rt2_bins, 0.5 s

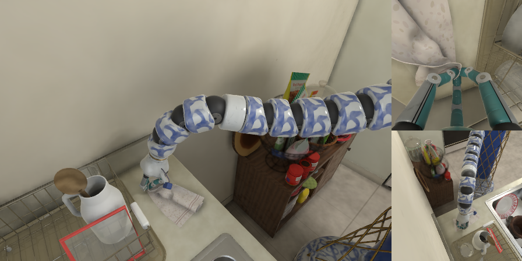R 977 7 951, 36 6 -93, 92 15 36, 1, tips 0 -4 148, 7 7 147, -9 6 147. Camera 733 441 1573, 12 -76 -64, -99 -12 -4

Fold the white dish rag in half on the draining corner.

0 129 124 130 128 128 128 184 128 128 128 128 128 128 128 128 128
